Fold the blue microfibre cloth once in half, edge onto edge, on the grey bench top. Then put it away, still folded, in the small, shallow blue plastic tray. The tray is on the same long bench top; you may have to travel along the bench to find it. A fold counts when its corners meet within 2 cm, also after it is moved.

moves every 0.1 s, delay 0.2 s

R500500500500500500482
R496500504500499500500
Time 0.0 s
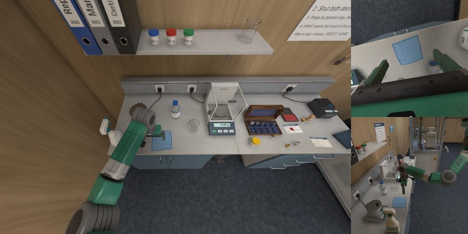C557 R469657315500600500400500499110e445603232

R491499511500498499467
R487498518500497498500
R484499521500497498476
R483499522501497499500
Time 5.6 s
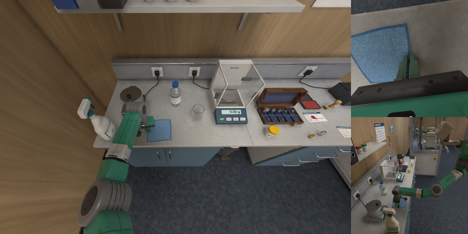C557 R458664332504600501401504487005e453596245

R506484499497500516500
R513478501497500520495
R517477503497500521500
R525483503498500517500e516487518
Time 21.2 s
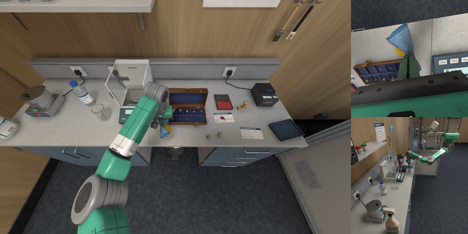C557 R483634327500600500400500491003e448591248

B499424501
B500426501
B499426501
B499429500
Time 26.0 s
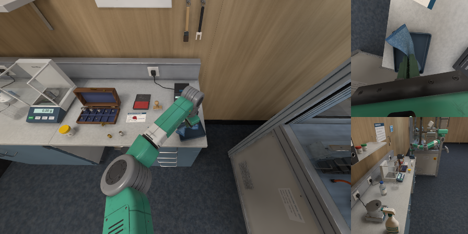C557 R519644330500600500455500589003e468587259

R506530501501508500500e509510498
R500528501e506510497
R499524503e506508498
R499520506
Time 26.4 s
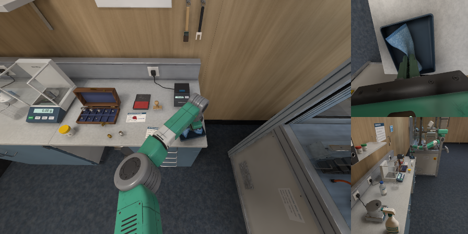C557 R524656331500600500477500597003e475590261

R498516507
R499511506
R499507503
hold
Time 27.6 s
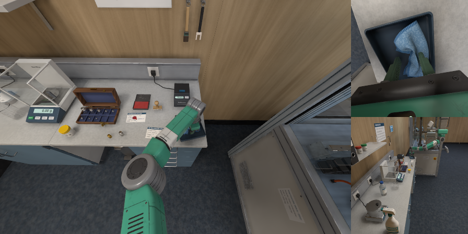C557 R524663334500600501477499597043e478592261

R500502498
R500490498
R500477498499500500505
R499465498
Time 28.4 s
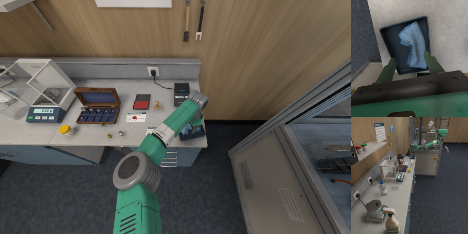C557 R524648332500600501477499597068e475588261

R496467480e481493494
R497481486
R499494494
hold
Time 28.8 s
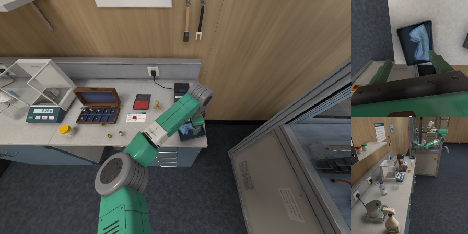C557 R522633325500600501477500597090e466584260

R501500500500500500500
hold
R501504501500492500495
R502511502500478500500
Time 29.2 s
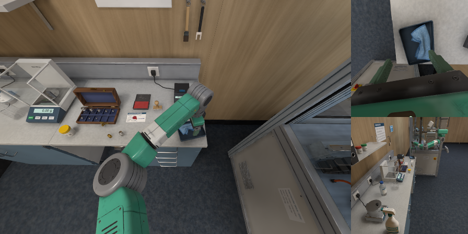C557 R522633324500600500477500597090e465584259

R504516502500468500491
R504517502500464500500
R503518502500463500495e508512498
R503518503500463500500e508511498
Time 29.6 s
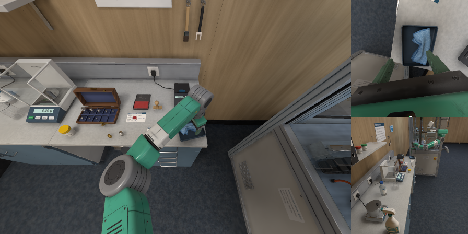C557 R523638325500600500447500585079e467587259

R504518503500463500495e509512498
R504517503501464500500e509513497
R504518503501464500495e510513496
R504518503500464500500e511513496
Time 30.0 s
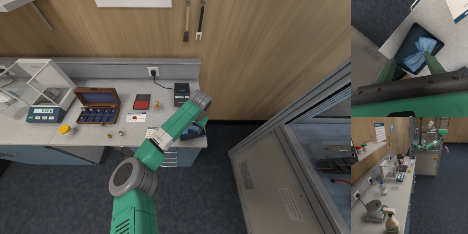C557 R525645326500600499411500546069e471592258

R504518502500464500494e511512497
R503518502500464500500e510512497
R502513502500471500500
R501507501500485500500
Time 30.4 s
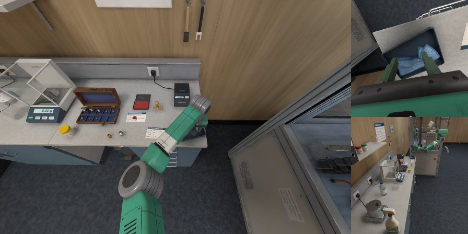C557 R526652327500600500400500496058e476598257

hold
hold
hold
R496509502500492500484
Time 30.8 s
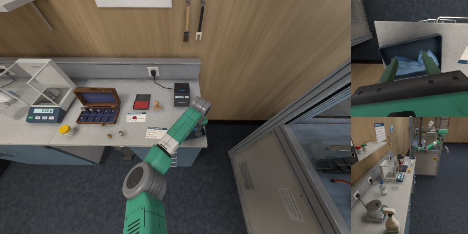C557 R527655327500600500403500476058e478600256

R493519503500484500500
R494522502500487500500
R498517501
R499511500
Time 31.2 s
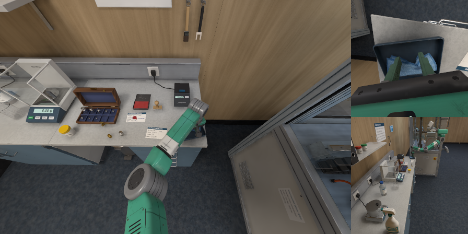C557 R525660328500600499407500463042e479601255

R500508499500500500509
R500504499500501500500
R500504497500503500515
R500504496
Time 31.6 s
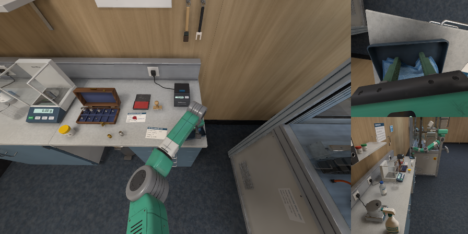C557 R525663328500600500408500462051e479603254

R499504496499503501509
R499504495499503501500
R499504495499503500510
R499504495499503500500
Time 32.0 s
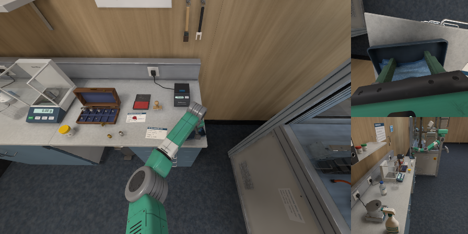C557 R525663328500600500406500465070e479604254

R500504496499502501509
R500504495500502501500
R500504495500502500509
R499504495499502500500
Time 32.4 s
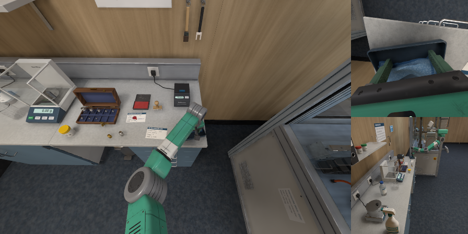C557 R525663327500600501405500468089e478604253

R499504496499501500510
R499504495499501500500
hold
R500504496499501500500
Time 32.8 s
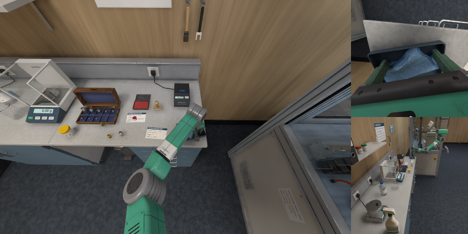C557 R524663326500600501405500470107e477605252

hold
hold
hold
R500501497
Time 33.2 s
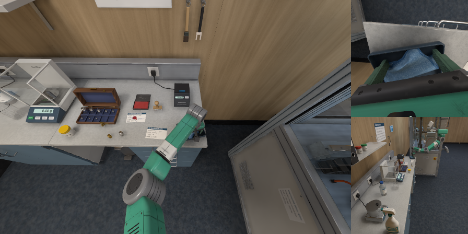C557 R524663325500600501404500471107e477605252

R500496497
R500486498e496493504
R500476501
R498469506
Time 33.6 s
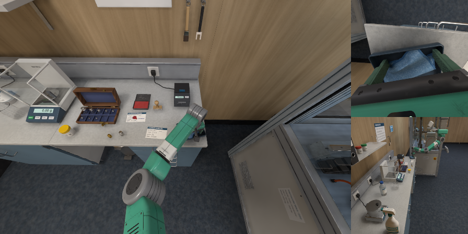C557 R524662325500600500404500471107e477605252

R498468508
R499478507
hold
R500500500
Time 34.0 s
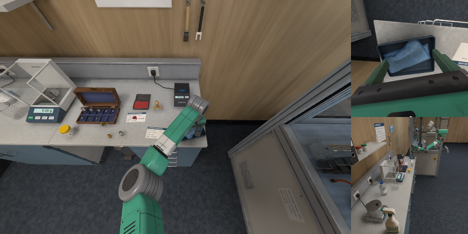C557 R524650327500600500404500471107e475600255

hold
hold
hold
R496502499500514501486
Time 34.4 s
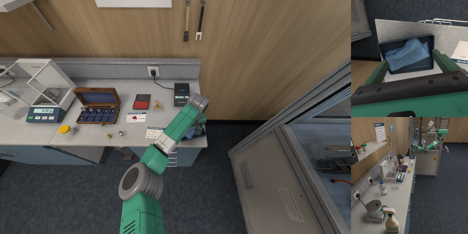C557 R524649327500600500404500471107e475599256

R493504498501528501472
R491505497501535501500e487495498
R490505497501536502486e486494498
R490504498501535502500e487494498
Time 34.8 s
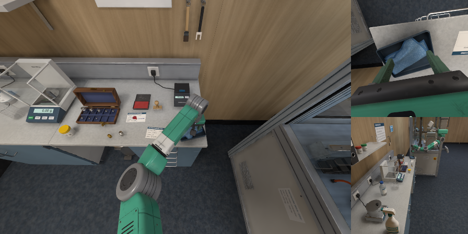C557 R522650327499600501400499496079e474599255

R490504497501535501486e488497497
R491505497501535501500e488496497
R491505497501535502486
R491505498501535502500
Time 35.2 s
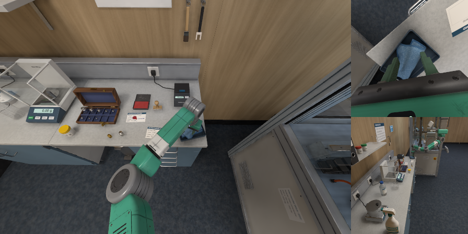C557 R518652326498600503411497545052e468597254

R491505498501535501486
R490505497501535501500
R491504497501535501486e487493497
R491504497501536502500
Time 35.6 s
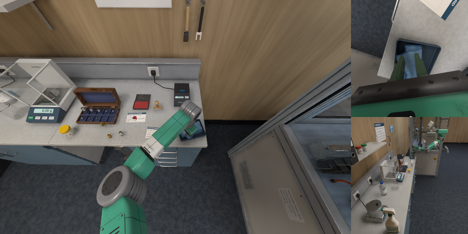C557 R515654325498600505439494579024e463596253

R491504498501533502500
R494503498500521501500
hold
hold
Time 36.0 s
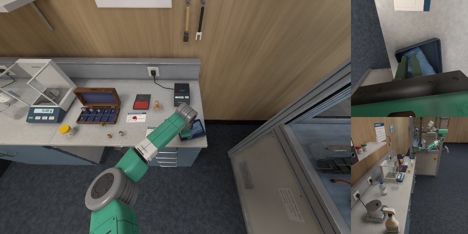C557 R511656324499600508484492598010e458593251

hold
R501508501500503500504
R502515501499506500500
R502517500499505500500
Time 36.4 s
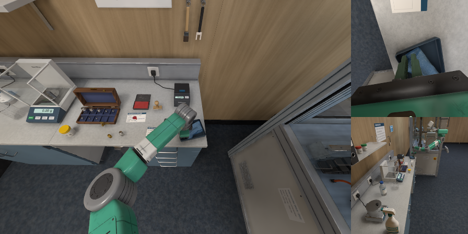C557 R510657323499600507492493599010e458593251

R501514500
R500511500
R500508501500500500505
R499504502500496500500
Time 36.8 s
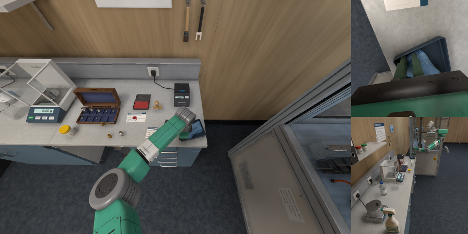C557 R511663324500600506497494600014e460595251

R498504502499492500507
R498504503499491500500
R498504503499492500507
R498504504499494500500
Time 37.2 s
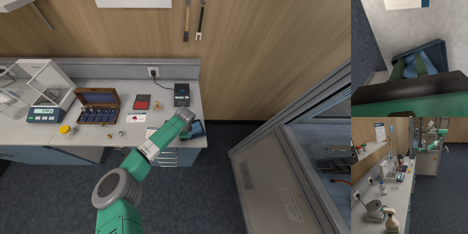C557 R511664325500600506492494600026e461596251

R499504503499495500507
R498504504499496500500
R498504503500497500507
R498504504500497500500
